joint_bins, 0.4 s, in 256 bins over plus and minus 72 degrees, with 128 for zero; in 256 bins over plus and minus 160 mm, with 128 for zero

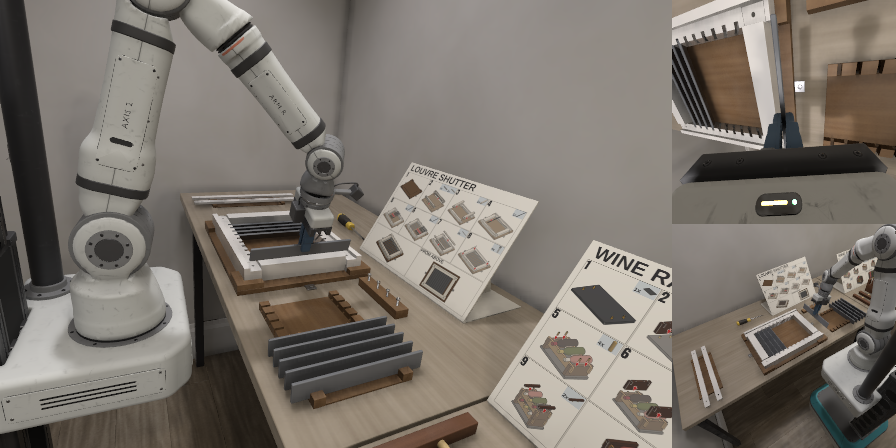R joints 4 7 131 28 47 -26, 422 53 115, 0 35 -94, 3 -94 -35, 5. Torso joints 429. Base. Camera 126 -706 445, 41 85 -32, 91 -41 9

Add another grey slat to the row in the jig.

114 133 128 156 125 119 0 128 128 128 128
